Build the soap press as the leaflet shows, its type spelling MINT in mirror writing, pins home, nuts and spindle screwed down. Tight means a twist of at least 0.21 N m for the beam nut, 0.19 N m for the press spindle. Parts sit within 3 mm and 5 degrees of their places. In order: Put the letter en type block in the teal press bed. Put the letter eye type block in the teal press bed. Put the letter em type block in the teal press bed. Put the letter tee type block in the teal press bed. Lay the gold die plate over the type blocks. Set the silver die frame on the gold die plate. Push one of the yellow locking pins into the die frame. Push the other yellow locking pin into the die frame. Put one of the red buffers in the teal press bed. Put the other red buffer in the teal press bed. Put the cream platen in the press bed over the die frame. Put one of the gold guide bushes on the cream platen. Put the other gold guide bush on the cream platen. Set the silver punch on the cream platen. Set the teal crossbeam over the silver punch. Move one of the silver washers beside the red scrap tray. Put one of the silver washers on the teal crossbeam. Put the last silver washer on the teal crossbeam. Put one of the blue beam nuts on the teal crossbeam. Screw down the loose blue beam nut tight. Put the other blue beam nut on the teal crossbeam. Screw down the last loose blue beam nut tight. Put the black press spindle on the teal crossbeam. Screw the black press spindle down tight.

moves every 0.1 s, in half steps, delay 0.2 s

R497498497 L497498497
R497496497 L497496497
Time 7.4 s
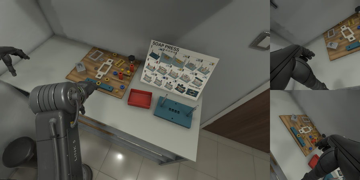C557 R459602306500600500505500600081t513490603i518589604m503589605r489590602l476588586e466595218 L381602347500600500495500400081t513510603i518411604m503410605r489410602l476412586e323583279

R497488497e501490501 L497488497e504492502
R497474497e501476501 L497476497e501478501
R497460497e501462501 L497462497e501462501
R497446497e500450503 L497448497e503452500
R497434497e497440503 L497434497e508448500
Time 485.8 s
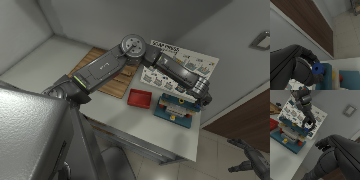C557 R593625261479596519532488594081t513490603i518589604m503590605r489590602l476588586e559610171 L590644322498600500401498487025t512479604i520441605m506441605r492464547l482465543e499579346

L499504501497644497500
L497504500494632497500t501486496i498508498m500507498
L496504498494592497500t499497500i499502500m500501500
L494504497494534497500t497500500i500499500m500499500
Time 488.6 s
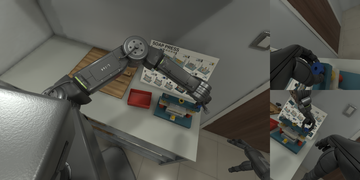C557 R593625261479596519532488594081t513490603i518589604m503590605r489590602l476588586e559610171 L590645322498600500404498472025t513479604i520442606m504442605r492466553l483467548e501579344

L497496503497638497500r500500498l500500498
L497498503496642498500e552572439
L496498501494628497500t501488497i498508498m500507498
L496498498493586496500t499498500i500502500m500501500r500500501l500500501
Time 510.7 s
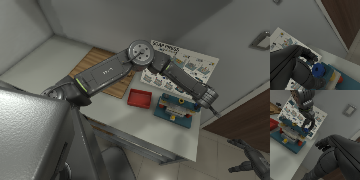C557 R593625261479596519532488594081t513490603i518589604m503590605r489590602l476588586e559610171 L590644322499600499436499423044t512489604i520432605m505433605r492467555l482467550e508577334

L494492494503494500500t500488500i500512500m500511500e506502486
L494496497501562501500t500490500i500505500e473492556
L494498500500610500500t500499500m500502499
L494498500499636499500t501491498i499506498m500505498r500499498l501500499e436496619
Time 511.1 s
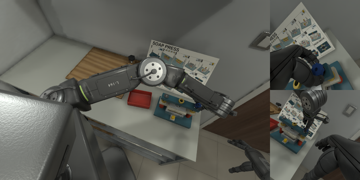C557 R594625261479596519532488594081t513490603i518589604m503590605r489590602l476588586e559610171 L590644322500600500480500402028t512481604i520441606m505440605r492467555l482467550e514578319

L496498498499648499500t501482495i499510497m500508497r500500497l501500498
L496498496499652499500t501480494i499510497
L496496498499650499500t500479494i499512497m500510497r500500498l500500498
L496496498499646499500r500500498l500500498
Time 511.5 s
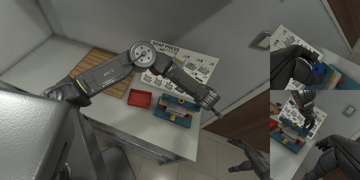C557 R593625261479596519532488594081t513490603i518589604m503590605r489590602l476588586e559610171 L590645322499600500426499432026t513481604i520442605m505442605r492466554l482467549e506576336

L497496500497640497500r500500498
L497496500499638496500t502481494m499511496r500500498l500500498
L499496501497640494500
L499498501497642497500t503480494r499500498l500499498
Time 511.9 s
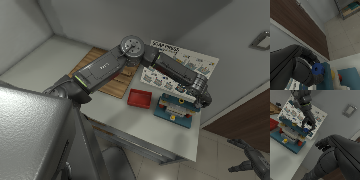C557 R594625261479596519532488594081t513490603i518589604m503590605r489590602l476588586e559610171 L590645322497600501400497505025t512480604i521442605m505441605r492466551l482467546e498582347

L497498500494634497500t501487497i499508498m500507498r500500499l500500499e564556417
L496498498494594497500t498496500i500502500m500501500r500500501l500500501
L494498497496536496500t497500500i500499500m500498500
L494498500499464499500t497501500m500497500
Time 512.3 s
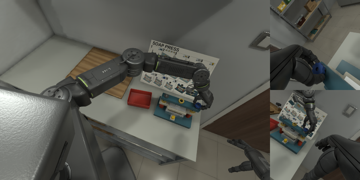C557 R593625261479596519532488594081t513490603i518589604m503590605r489590602l476588586e559610171 L590645322498600502429497570025t515480604i521442605m504443605r492466549l482466544e502595344

Re501502504 L493498501500408500500t497500499i500498500m500496500e452458560
L494496500499378499500t498501499i500497500m500497500
L493496498497370497500t500506499i499493499m500493500r500500501l500500501
L493498496496370496500t500506500i499492499m501494500r500500503l500501502
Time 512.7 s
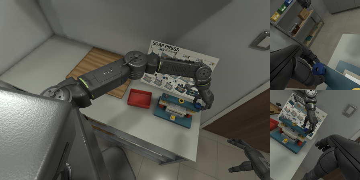C557 R593625261479596519532488594081t513490603i518589604m503590605r489590602l476588586e559610171 L590645322499600502429498570030t512483605i521440606m504440605r492466550l482467546e502594344

L493498496497370497500t501505500i499494500m501495500
L496498496499366496500i500498500r500499503l501501502e532424444
L497498500502360496500r500500502e544462436
L500496503502352496500l500500501e554504432
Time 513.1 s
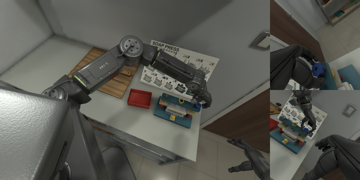C557 R593625261479596519532488594081t513490603i518589604m503590605r489590602l476588586e559611171 L590645322498600500400498508043t512488604i520432605m505433605r492467553l482467547e498580347

L500496503503348497500l500500501
L499496501503348497500e572530396
L496500501504348502500t500499500r500500501l500499501e573524365
L493498498504378502500t500494500i500506500m500506500e561516373
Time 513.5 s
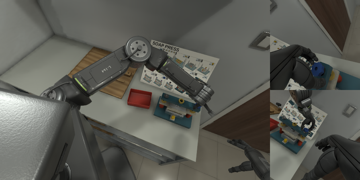C557 R593625261479596519532488594081t513490603i518589604m503590605r489590602l476588586e559611171 L590645322499600499422498437044t513489604i520432605m505432605r492467555l482468549e505576337

L494494494503426500500t500488500i500512500m500512500
L494494494503494500500t500488500i500512500m500512500e502500487
L496496498501562499500t500490500i500509500m500505500e475488555
L496498501500610500500t500498500i499501500m500502499
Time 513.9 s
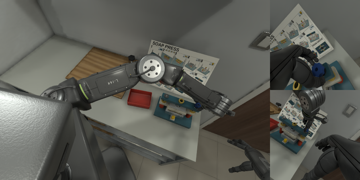C557 R594625261479596519532488594081t513490603i518589604m503590605r489590602l476588586e559610171 L590645322499600499479499402033t513484604i520438605m505438605r492467556l482467550e514578320

L494498500500636500500t501490497i499505498m500505497r500500498l500500499e436500619
L496498498500646500500t501481494i498508497m500508496l500500498
L494496497499650499500t501480494i499509497m500509497r500500497
L496496498499650499500t500480494i499511497m499510497l501500498
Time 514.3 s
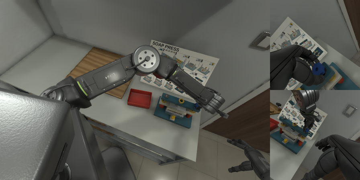C557 R593625261479596519532488594081t513490603i518589604m503590605r489590602l476588586e559611171 L590645322499600500441500419028t513482605i520441605m505442605r492466555l482467550e509576331

L496496498497646497500r500500498l501499498
L497494500497642497500m500511497r500500498
L497494500499638496500t501482495r500500498l500500498
L499496501499640496500
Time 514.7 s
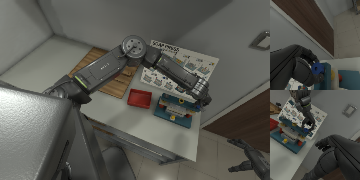C557 R593625261479596519532488594081t513490603i518589604m503590605r489590602l476588586e559611171 L590645322497600501401498486025t513479604i521441605m504441605r492467552l483467547e499580346

L499496501497642497500r499500498l500500498
L497498500494634497500t500487497i498507499m500507498r500500499e567552417
L494498497493594496500t499497500i499502500m500501500r500500501l500500501
L494496497496536496500t498500500i500499500m500498500
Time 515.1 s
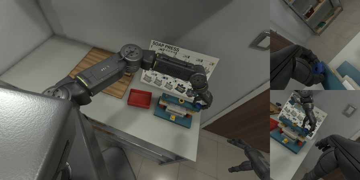C557 R593625261479596519532488594081t513490603i518589604m503590605r489590602l476588586e559611171 L590645322498600503417497556025t514480604i521442605m505442605r492467550l482466545e500592347

L497498500500464497500t498500500m500497500
L496498501501408499500t498500499i501497500m500497500
L494498500499380499500t499501499i500497500m500497500
L492498497497370497500t500507499i500493500m500494500r500500501l500500501e467410529
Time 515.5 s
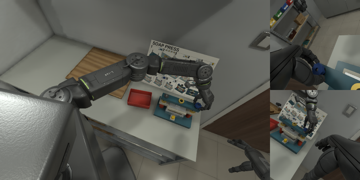C557 R594625261479596519532488594081t513490603i518589604m503590605r489590602l476588586e559611171 L590645322500600501439499579029t514482605i521441605m505440605r492467551l482466546e504595342

L493498496496370496500t500507500i499493500m500494500r500500502l500501502e494398494
L496496496496370496500i499496500r500499503
L497496497497366497500l500501502
L500496500500360497500r500500502e544466436
